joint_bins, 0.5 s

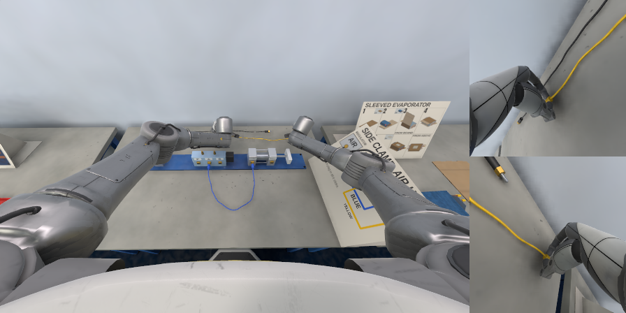R joints 47 35 -63 52 18 -48 45, 800 -399 12, 0 -42 -91, 100 -1 0, 0, tips 18 40 122, 19 63 123, 7 47 69, -11 45 61. L joints 67 14 -102 48 38 -58 73, 797 119 13, 0 42 -91, -100 0 0, 0, tips 18 -41 122, 19 -64 123, 7 -47 70, -11 -45 62. Torso joints 843. Base. Head 0 53. Camera 133 -2 713, 59 0 -80, 0 -100 0

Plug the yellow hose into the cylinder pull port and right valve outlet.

137 152 134 182 143 88 123 0 127 121 133 127 134 133 128 129 127 128 129 126 149 152 144 181 134 94 126 1 126 136 133 126 121 134 128 127 126 128 127 126 128 128 128 128 128 128
